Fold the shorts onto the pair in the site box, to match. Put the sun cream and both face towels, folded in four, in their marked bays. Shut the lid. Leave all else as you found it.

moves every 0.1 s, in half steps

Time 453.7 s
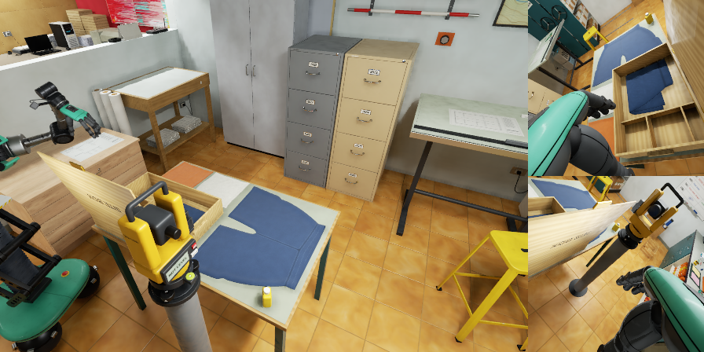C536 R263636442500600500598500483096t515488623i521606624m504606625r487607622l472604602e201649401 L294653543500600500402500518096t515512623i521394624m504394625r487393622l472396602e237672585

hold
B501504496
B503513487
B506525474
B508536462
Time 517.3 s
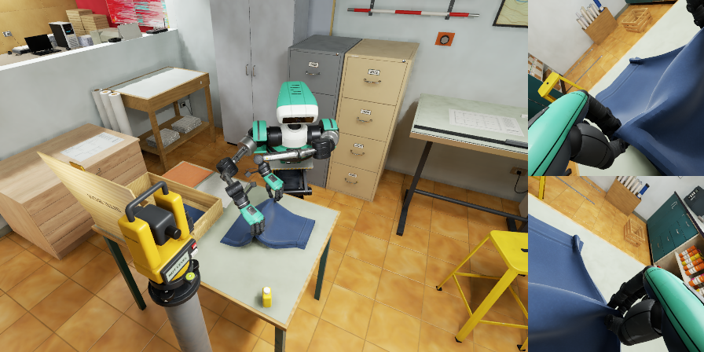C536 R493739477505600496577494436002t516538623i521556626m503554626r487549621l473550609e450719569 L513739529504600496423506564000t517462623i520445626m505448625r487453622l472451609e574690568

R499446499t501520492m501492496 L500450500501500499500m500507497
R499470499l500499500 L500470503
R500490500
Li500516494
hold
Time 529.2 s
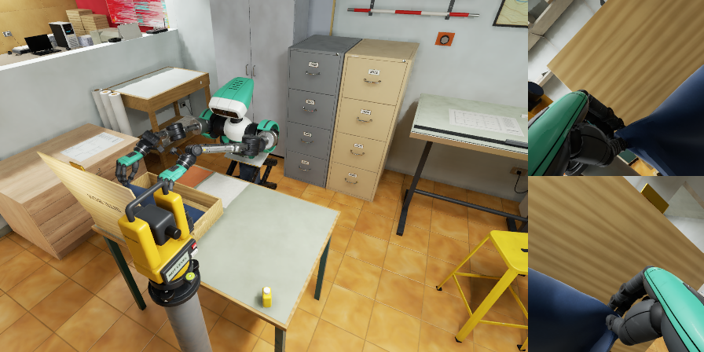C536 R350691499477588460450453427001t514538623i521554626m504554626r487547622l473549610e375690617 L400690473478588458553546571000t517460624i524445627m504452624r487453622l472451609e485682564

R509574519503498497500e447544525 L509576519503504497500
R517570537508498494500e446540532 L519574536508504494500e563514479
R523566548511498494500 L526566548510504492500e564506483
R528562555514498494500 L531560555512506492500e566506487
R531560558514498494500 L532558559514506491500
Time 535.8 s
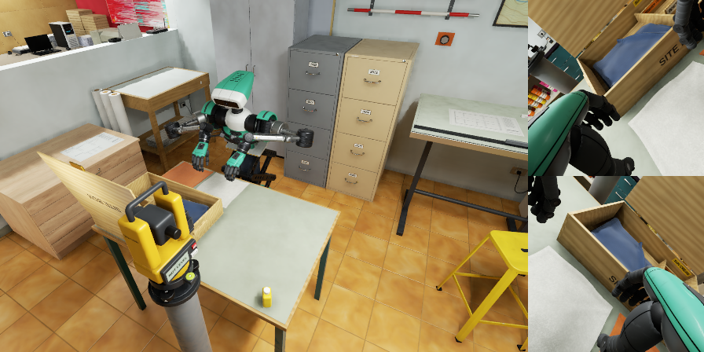C536 R415729590498600492473492404056t515511624i521582625m504582625r487583622l473585610e355709661 L458729567496600494564507577055t515488624i521418625m504418625r487417621l472415609e558696607

B484492499
hold
hold
hold
hold
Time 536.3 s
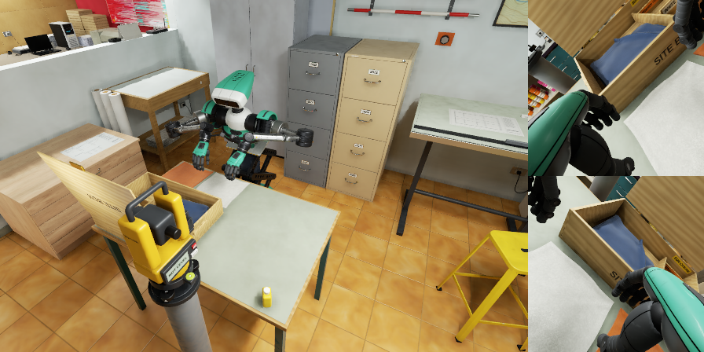C536 R415730591498600493473493404056t515511624i521582625m504582625r487583622l473585610e355709666 L458730568496600495564507577055t515488624i521418625m504418625r487417621l472415609e557696611

hold
hold
hold
hold
hold
hold
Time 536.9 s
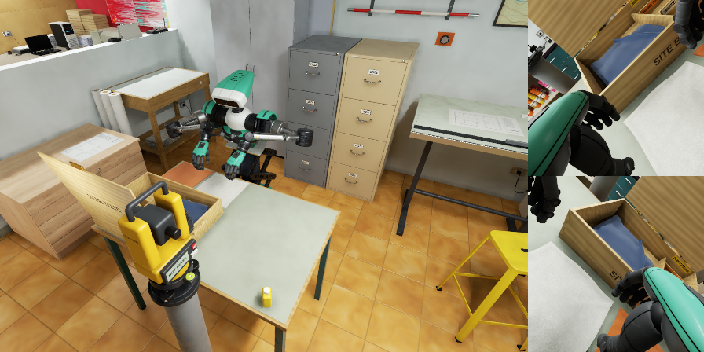C536 R415730592498600493473493404056t515511624i521582625m504582625r487583622l473585610e355709666 L458729569496600494564507577055t515488624i521418625m504418625r487417621l472415609e557696611

R499508501 L499508501
R497536500 L497536500
R493564502503500500500 L497564500501500499500
R490586502 L494586500
R490596505503502500500 L494596500501500499500
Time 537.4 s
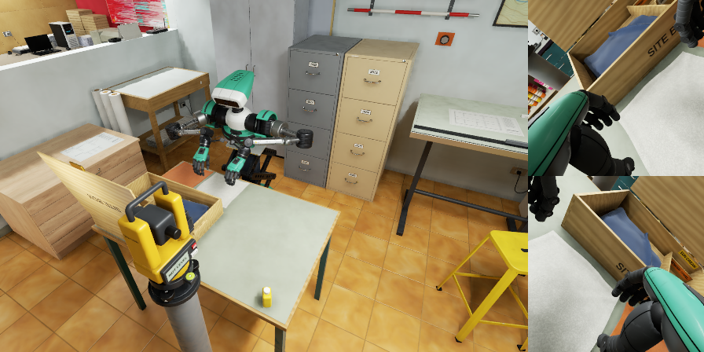C536 R414742592498600494473494404056t515511624i521582625m504582625r487583622l473585610e354715668 L457741569496600495564506577055t515488624i521418625m504418625r487417621l472415609e557699611

R493598505 L496596502503502497500
R493590502501500499500 L496588502
R494576500501500499500 L496576502501500501500
R497556500 L499558499
R500532500 L500534500
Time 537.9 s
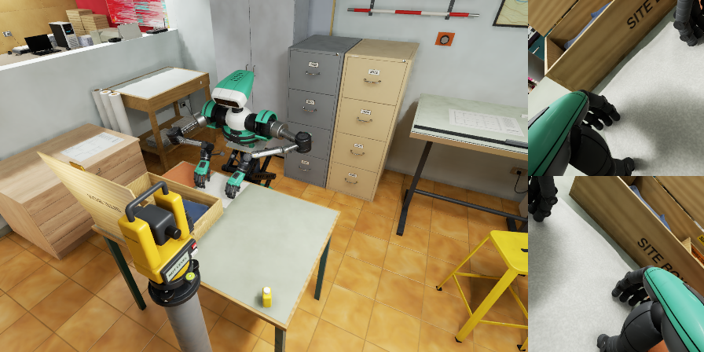C536 R412762592499600496472496404056t515511624i521582625m504582625r487583622l473584610e353725672 L456762569497600497564504576055t515488624i521418625m504418625r487417621l472415609e556704609

R500524500 L503524500
R499520499 L501518499
R497514497t501499501 L501514496t502501500
hold
R499510499t501504501i500496500m500496500r500496500l500498500 L503510497t502496500i500504500m500504500r500504500l500504500
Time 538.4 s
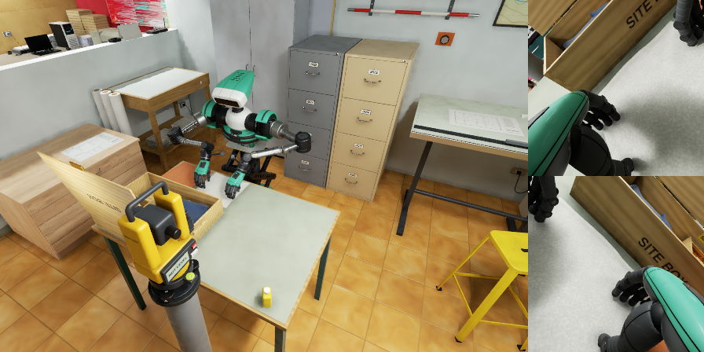C536 R412762592500600496472496404055t514512624i521582625m504582625r487583622l473584610e354725672 L456762569498600497564504576055t514488624i521418625m504418625r487417621l472415609e555704608

Ri500495500m500495500r500495500l500497500 L503508500t501495501i500505500m500505500r500505500l500505500
R499508499t501508500i500492500m500492500r500492500l500493499 Lt501491501i500508500m500508500r500508500l500508500
Rt501510500i500495500m500495500r500495500l500491499 Lt501495500i500505500m500505500r500505500l500505500
Rt501512500i500493500m500493500r500492500l500490500 Lt501492500i500507500m500507500r500507500l500508500
Rt501499500i500490500m500493500l500495500 L500508497t501501500i500510500m500510500l500505500
